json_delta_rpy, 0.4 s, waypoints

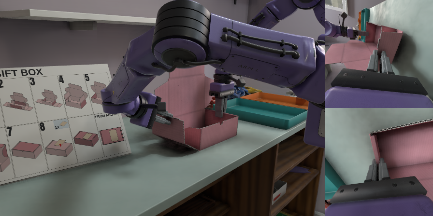R 523 -134 871, 0 0 -100, 3 100 0, 8. L 525 180 913, -2 -91 -41, 2 41 -91, 12. Base. Camera -74 876 1166, 64 -73 -23, -75 -67 2

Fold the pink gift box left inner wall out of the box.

{"right": {"position": {"x": 0.1, "y": 0.6, "z": -0.2}, "rotation": {"roll": 0.2, "pitch": 0.1, "yaw": 0.0}, "grip": 0.00}, "left": {"position": {"x": 0.1, "y": 0.5, "z": 3.8}, "rotation": {"roll": 14.8, "pitch": -0.2, "yaw": -0.3}, "grip": 0.13}}
